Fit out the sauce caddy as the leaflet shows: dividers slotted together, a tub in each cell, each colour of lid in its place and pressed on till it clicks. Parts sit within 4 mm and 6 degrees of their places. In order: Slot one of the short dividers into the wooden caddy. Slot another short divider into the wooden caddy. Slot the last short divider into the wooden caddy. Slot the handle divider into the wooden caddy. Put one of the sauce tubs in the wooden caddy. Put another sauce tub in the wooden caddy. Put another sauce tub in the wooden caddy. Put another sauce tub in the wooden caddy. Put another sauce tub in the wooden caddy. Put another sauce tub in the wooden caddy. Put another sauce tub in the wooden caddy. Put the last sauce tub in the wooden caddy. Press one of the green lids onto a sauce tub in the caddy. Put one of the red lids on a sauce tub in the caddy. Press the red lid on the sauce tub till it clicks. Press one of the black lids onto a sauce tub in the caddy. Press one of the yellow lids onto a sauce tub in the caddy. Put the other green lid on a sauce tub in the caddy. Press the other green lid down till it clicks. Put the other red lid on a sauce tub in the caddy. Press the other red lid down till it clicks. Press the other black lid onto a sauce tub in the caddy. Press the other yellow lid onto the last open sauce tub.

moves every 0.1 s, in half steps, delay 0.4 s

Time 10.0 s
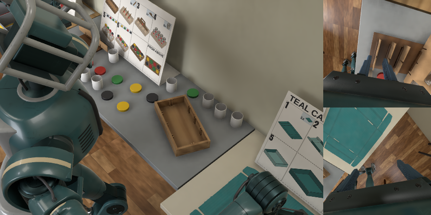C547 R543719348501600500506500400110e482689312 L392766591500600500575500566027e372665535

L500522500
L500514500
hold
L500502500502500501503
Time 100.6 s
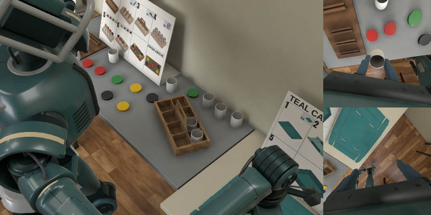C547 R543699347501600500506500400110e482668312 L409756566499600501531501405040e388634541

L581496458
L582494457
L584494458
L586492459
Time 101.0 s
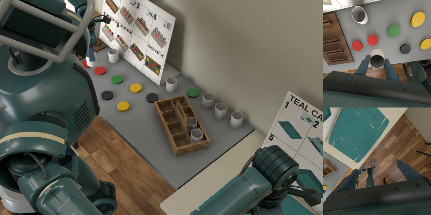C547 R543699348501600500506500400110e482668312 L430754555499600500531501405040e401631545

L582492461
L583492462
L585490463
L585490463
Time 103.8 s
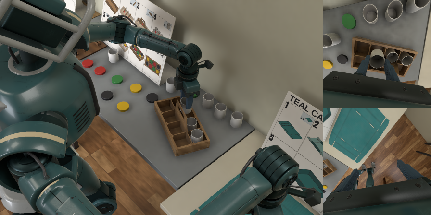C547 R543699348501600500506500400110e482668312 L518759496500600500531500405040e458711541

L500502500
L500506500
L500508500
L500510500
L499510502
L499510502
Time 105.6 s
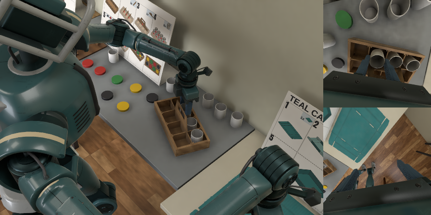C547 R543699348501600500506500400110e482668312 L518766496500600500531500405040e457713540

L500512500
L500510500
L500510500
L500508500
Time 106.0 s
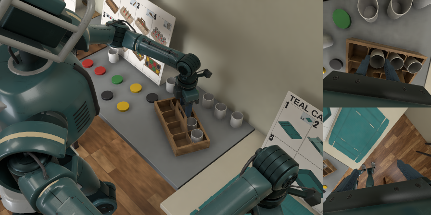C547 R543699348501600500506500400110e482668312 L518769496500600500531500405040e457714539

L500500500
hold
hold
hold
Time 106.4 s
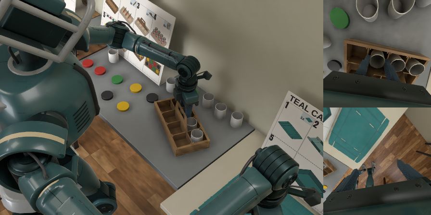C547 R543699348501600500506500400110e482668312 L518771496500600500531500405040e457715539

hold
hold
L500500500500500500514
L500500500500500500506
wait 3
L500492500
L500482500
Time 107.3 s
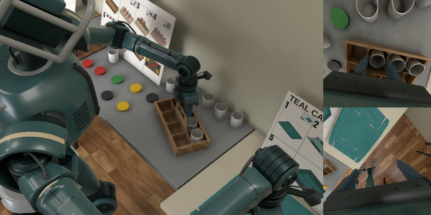C547 R543699348501600500506500400110e482668312 L518771496500600500531500405046e457715539

L500468500
L500456500
L499442502
L497432501
L483436515
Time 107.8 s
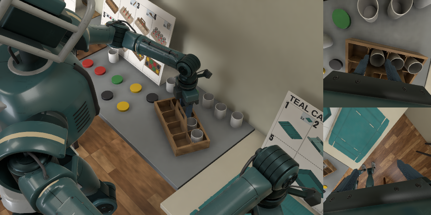C547 R543699348501600500506500400110e482668312 L518768496500600500531500405046e457714539

L465450534500500500513
L446476551
L436500558
L434512562
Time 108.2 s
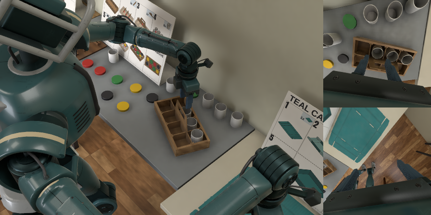C547 R543699348501600500506500400110e482668312 L518755497500600500531500405046e458711541

L434512562
L432512565
L432512565
L435512567
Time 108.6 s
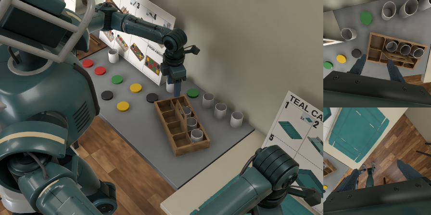C547 R543699348501600500506500400110e482668312 L506751508501600500531500405059e447704550

L437510571
L438508574
L441508573
L441508576e465410488
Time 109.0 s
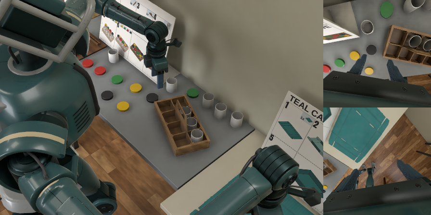C547 R543699348501600500506500400110e482668312 L493753520500600500531500405059e429689559

L442508575
L444506576500498500500
L444506576
L447508575
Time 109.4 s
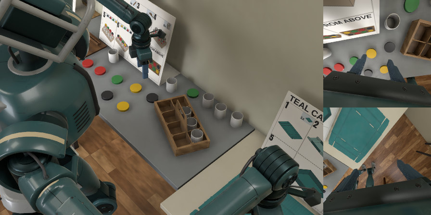C547 R543699348501600500506500400110e482668312 L477756538500600500531500405059e418665560

L446508577
L446508577
L449508576
L452508571
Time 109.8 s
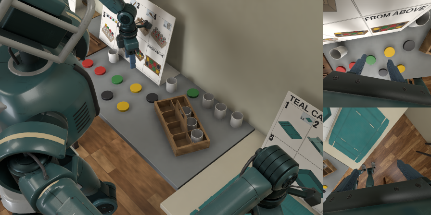C547 R543699348501600500506500400110e482668312 L465757554500600500531500405059e412651557

L455508566
L465510556
L473514544
L482518531
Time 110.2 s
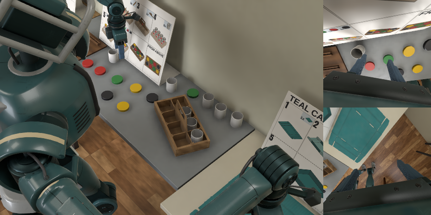C547 R543699348501600500506500400110e482668312 L455759569500600500532500405059e409647555

L493518522
L498514511
hold
hold
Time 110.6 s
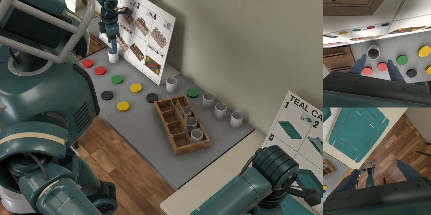C547 R543699348501600500506500400110e482668312 L446762582500600500531500405059e407649555

L502504501
L502512504
L502520504
L502522504
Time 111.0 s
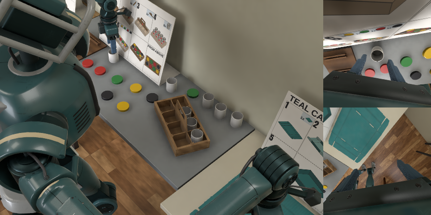C547 R543699348501600500506500400110e482668312 L446764584500600500531500405059e407651556

L501524503
L501524503
L501520503
L500516500
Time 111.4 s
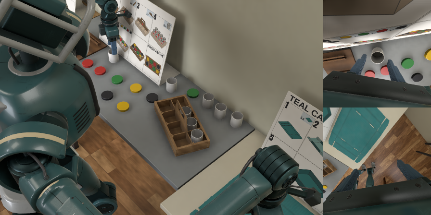C547 R543699348501600500506500400110e482668312 L446766584500600500531500405059e408653557

hold
L500502500
L500500500502500501478
hold
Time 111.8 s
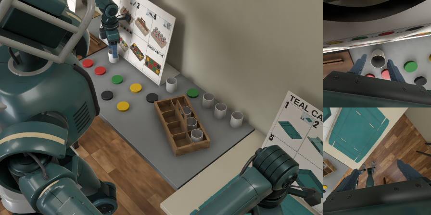C547 R543699348501600500506500400110e482668312 L446772585500600500531500405059e410657558

hold
hold
hold
hold
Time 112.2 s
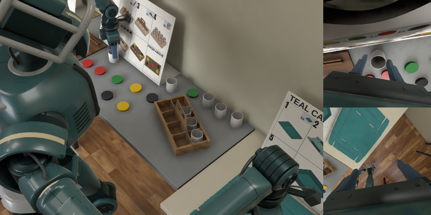C547 R543699348501600500506500400110e482668312 L446772585500600501531501405051e410658558

L500488500
L500474500
L500456500
L503446495
L512442479
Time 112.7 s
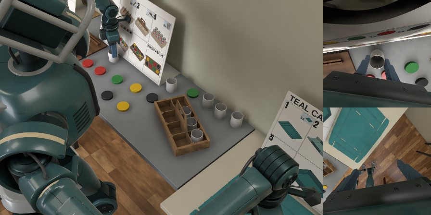C547 R543699348501600500506500400110e482668312 L446772585500600501531501405041e410658558

L522446460
L533466440
L541488424
L543498418
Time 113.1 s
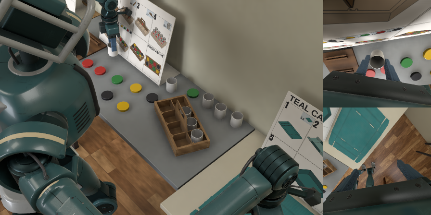C547 R543699348501600500506500400110e482668312 L446764584500600501531501405041e408652556

L544498416498500499500
L543500418
L546500418
L551500421
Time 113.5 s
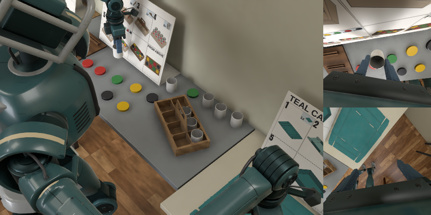C547 R543699348501600500506500400110e482668312 L454756570500600501531501405041e407645554

L553498425
L556498427
L561498430
L568498435
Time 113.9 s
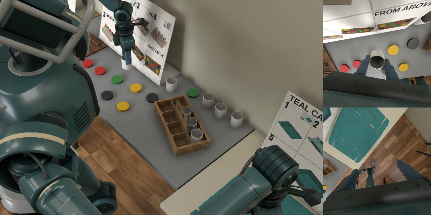C547 R543699348501600500506500400110e482668312 L464756552500600501531501405041e411647556

L570498439
L572498443
L574498444e554622488
L575498447
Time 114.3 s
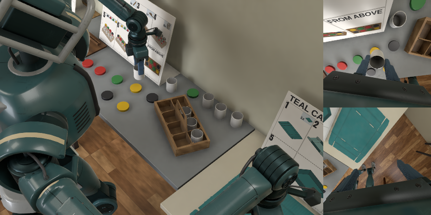C547 R543699348501600500506500400110e482668312 L478755537500600500531500405041e417660560

L576498448
L574498448
L571498452
L560506458
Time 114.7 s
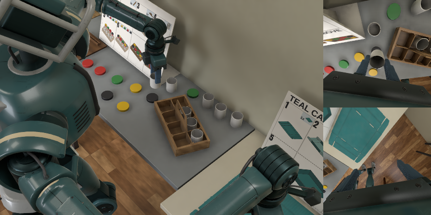C547 R543699348501600500506500400110e482668312 L494755524500600500532500405041e426686560

L546518468
L527524482
L510524492
hold
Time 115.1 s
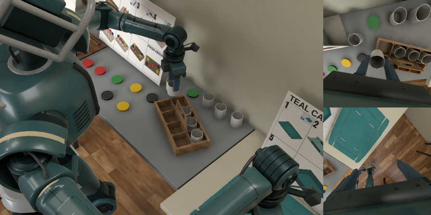C547 R543699348501600500506500400110e482668312 L509754514500600500531500405041e442704552

L500506500
hold
L500500500
hold
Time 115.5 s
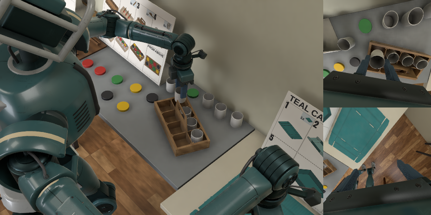C547 R543699348501600500506500400110e482668312 L514759510500600500531500405041e449709547

hold
L500502500
L500504500
L498508499
L500510500498502499500
L500510500
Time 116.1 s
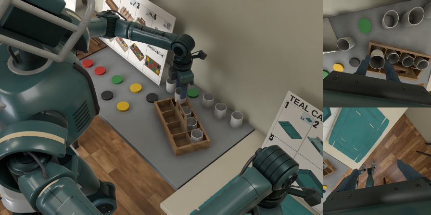C547 R543699348501600500506500400110e482668312 L514759510500600500531500405041e449709547

L500510500500500500500
L501510498
L501510498
L500510500
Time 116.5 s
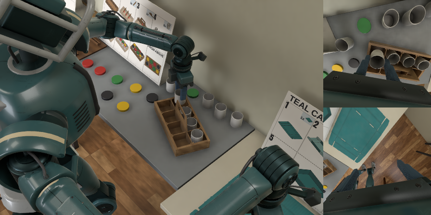C547 R543699348501600500506500400110e482668312 L514761510500600500531500405041e448710547

L500512500
L500512500
L498512499
L500510500
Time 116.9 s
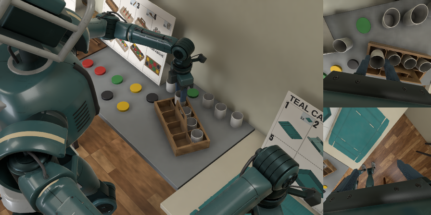C547 R543699348501600500506500400110e482668312 L514763510500600500531500405041e448710546

L500510500
L500510500
L500510500
L500510500
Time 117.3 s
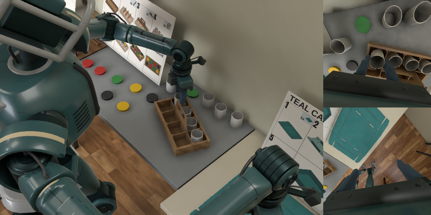C547 R543699348501600500506500400110e482668312 L514766510500600500531500405041e448711546

L500512500
L500512500
L500510500
L500510500
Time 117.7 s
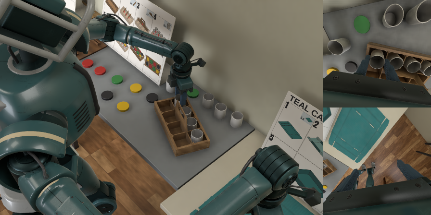C547 R543699348501600500506500400110e482668312 L514768510500600500531500405041e448712545

L500510500
L500506500
L500500500
hold
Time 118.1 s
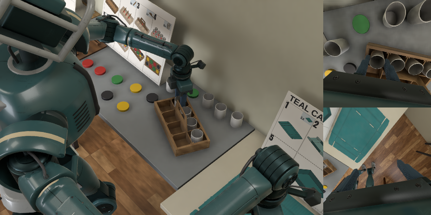C547 R543699348501600500506500400110e482668312 L514770510500600500531500405041e448713545

hold
hold
hold
hold
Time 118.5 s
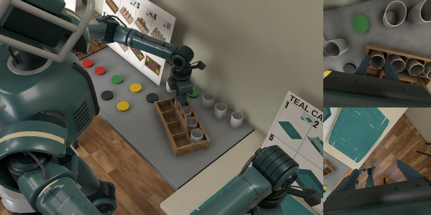C547 R543699348501600500506500400110e481668312 L514771510500600500531500405041e448713545

L500500500500500500514
L500500500500500500506
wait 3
L500498500
L500494500
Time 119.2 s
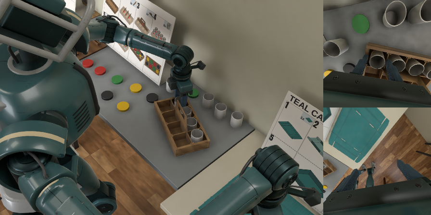C547 R543699348501600500506500400110e482668312 L514771510500600500531500405052e448713545

L500490500
L500490500
L500488500
L500484500500500500511
L500480500
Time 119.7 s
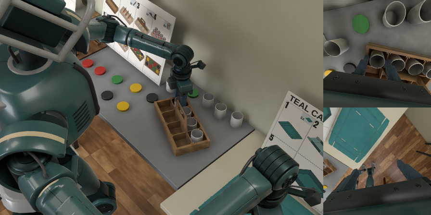C547 R543699348501600500506500400110e482668312 L514770510500600500531500405047e448713545

L499480502500494500500
L501480503501482498500
L501480506504472498500
L499482509506466499500
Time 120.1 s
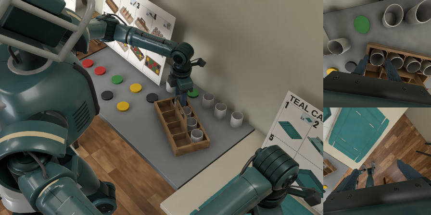C547 R543699348501600500506500400110e482668312 L514767510500600500531500405053e448712545

L497486515504464498500
L495492518504462498500
L494496520504464498500
L495498521504464498500
